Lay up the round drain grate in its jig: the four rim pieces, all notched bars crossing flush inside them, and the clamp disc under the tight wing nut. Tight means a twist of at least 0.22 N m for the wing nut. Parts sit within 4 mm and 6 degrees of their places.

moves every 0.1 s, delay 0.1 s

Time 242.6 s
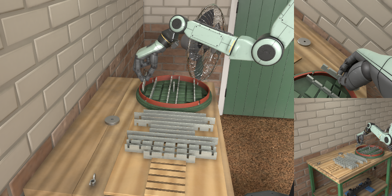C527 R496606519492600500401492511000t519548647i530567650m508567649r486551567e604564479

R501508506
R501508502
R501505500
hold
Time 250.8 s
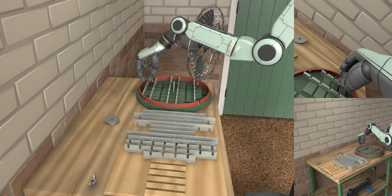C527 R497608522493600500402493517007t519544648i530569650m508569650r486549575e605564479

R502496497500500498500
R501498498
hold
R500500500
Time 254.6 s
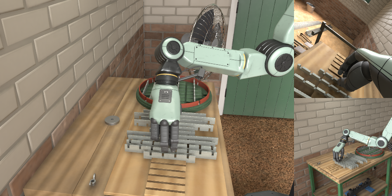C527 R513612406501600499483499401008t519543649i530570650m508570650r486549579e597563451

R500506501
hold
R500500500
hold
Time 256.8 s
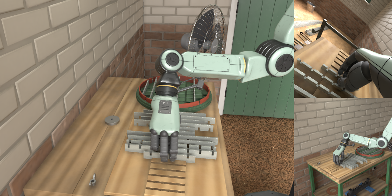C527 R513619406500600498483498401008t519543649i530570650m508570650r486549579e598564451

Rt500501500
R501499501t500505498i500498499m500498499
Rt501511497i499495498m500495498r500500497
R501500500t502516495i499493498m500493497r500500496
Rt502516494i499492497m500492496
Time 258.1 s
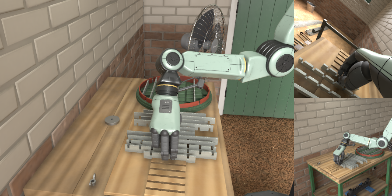C527 R513619406500600498483498401000t520548648i530567649m508568649r486550570e598564452

hold
hold
R500499500
R501498500
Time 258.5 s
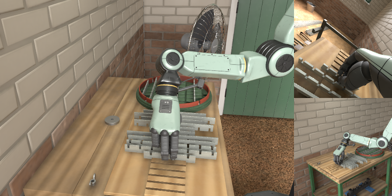C527 R513619406500600498483498401000t520549647i530567649m508568649r486551567e598564452

R501497500
R500495500
R500492501
R499489501
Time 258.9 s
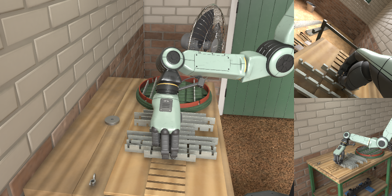C527 R513618406500600498483498401000t520549647i530567649m508568649r486551567e598564452

R500487501
R500485502
R502483506500501500500
R504481511500504500500
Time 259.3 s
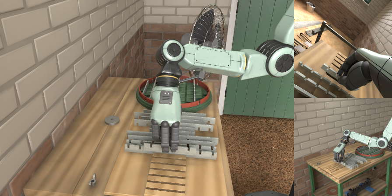C527 R513613407500600498483498401000t520548647i530567649m508568649r486551567e598564452

R510485523500509499500
R514491534499513500500
R515495536499516500500
R513497533500517500500
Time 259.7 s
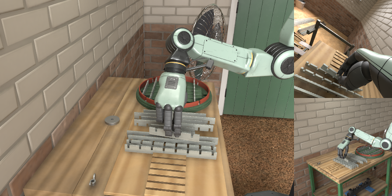C527 R518606419499600497468497405000t520548647i530567649m508567649r486551567e605567455

R513499532500516500500
R514499533500516499500
R515499533500516499500
R515500532500516500500
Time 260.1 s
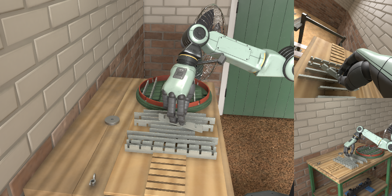C527 R524605433499600496445496416000t520548647i530567649m508567649r486551567e618571459

R515500532500516500500
R514499532501516500500
R514499533501517500500
R516499534500517500500
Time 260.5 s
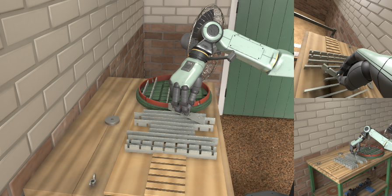C527 R530605448497600496426496433000t520548647i530567649m508567649r486551567e631572460

R516499535500516500500
R516500536501516500500
R516499535501516500500
R517498533501516500500
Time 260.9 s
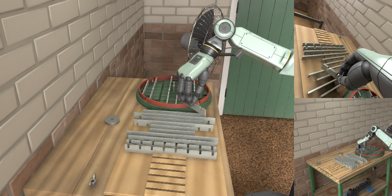C527 R538605463496600497412495454000t520548647i530567649m508567649r486551567e641573458

R518500533501516500500
R518501533501516500500
R518502534501516500500
R518503536501516500500
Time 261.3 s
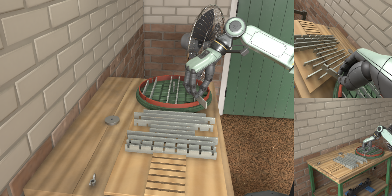C527 R546605478495600498403494477000t520548647i530567649m508567649r486551567e649572454

R518502540501516500500
R520502543501516500500
R518503544501515500500
R514503543501513500500
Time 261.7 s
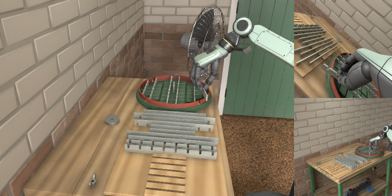C527 R555606496493600499400493501000t520548647i530567649m508567649r486551567e652572449

R509503539501509499500t501515494r500501500
R506503533501506499500
R503504525501504499500
R501507516
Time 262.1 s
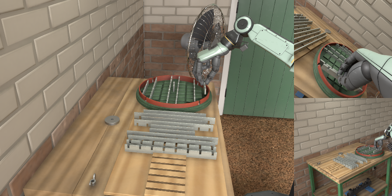C527 R559607512493600500401494514000t520549647i530567649m508567649r486552567e648572449

R500508508501501500500
R500508502
R500505499
hold
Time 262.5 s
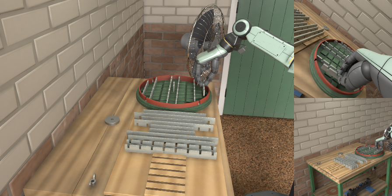C527 R559610515494600500401494515000t520549647i530567649m508567649r486552567e646572451

hold
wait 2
R500500501500500501500
hold
R500501501500500501500
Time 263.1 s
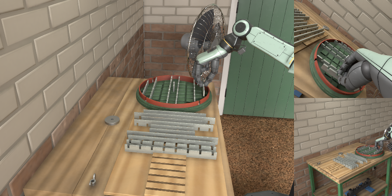C527 R559611515493600501401493515000t520549647i530567649m508567649r486552567e647572450

R499501501501500501500
R500501501501501501500
hold
R500500501500500501500
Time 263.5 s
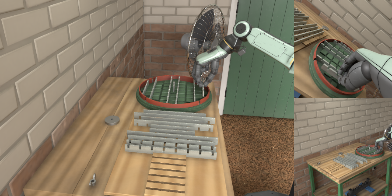C527 R558611516492600501402492516000t520549647i530567649m508567649r486552567e647572450

hold
hold
hold
R500499499
